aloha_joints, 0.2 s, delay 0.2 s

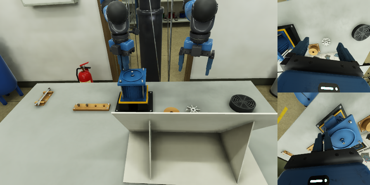R joints -16 -1 106 0 -105 45, 415 -119 164, 0 0 -100, 49 87 0, 10. L joints -7 5 101 0 -105 -13, 459 171 169, 0 0 -100, 34 94 0, 94. Torso joints 840. Camera 1042 -4 525, -78 -7 -63, -5 100 -6
[-0.117, 0.080, 1.754, 0.001, -1.834, -0.228, 1.00, -0.281, -0.011, 1.842, -0.001, -1.834, 0.793, 0.10, 0.840]

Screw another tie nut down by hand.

[-0.118, 0.081, 1.753, 0.000, -1.834, -0.226, 1.00, -0.279, -0.002, 1.834, 0.002, -1.835, 1.146, 0.10, 0.840]
